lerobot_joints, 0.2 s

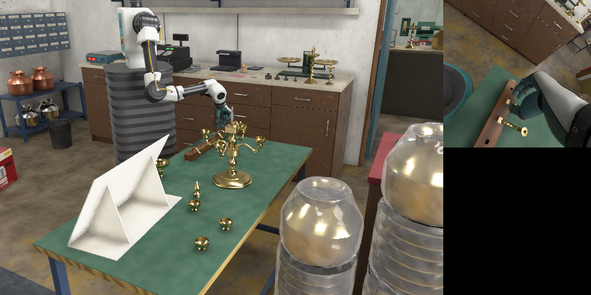R joints -8 25 105 47 -74 -36, 346 -279 92, -16 0 -99, 73 67 -12, 20, tips 17 28 125, 21 64 125, 4 63 126, -10 38 59, -21 38 54. Torso joints 447. Base. Camera -337 -2133 740, 33 87 -37, 94 -35 -1
{"j1.pos": -8.1, "j2.pos": 25.0, "j3.pos": 104.9, "j4.pos": 46.9, "j5.pos": -73.9, "j6.pos": -35.9, "grip.pos": 21, "thumb_x.pos": 16.7, "thumb_y.pos": 28.1, "thumb_z.pos": 124.7, "index_x.pos": 21.3, "index_y.pos": 63.6, "index_z.pos": 125.4, "middle_x.pos": 3.8, "middle_y.pos": 63.0, "middle_z.pos": 125.7, "ring_x.pos": -9.6, "ring_y.pos": 37.6, "ring_z.pos": 58.9, "little_x.pos": -21.3, "little_y.pos": 37.6, "little_z.pos": 54.1, "t1.pos": 447.3, "forward.pos": 0.0, "left.pos": 0.0, "turn_left.pos": 0.0}

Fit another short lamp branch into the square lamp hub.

{"j1.pos": -7.6, "j2.pos": 24.0, "j3.pos": 102.9, "j4.pos": 46.1, "j5.pos": -73.8, "j6.pos": -37.2, "grip.pos": 21, "thumb_x.pos": 16.6, "thumb_y.pos": 28.1, "thumb_z.pos": 124.7, "index_x.pos": 21.3, "index_y.pos": 63.4, "index_z.pos": 125.4, "middle_x.pos": 3.8, "middle_y.pos": 62.5, "middle_z.pos": 125.3, "ring_x.pos": -9.7, "ring_y.pos": 37.5, "ring_z.pos": 58.6, "little_x.pos": -20.8, "little_y.pos": 38.2, "little_z.pos": 54.9, "t1.pos": 447.3, "forward.pos": 0.0, "left.pos": 0.0, "turn_left.pos": 0.0}
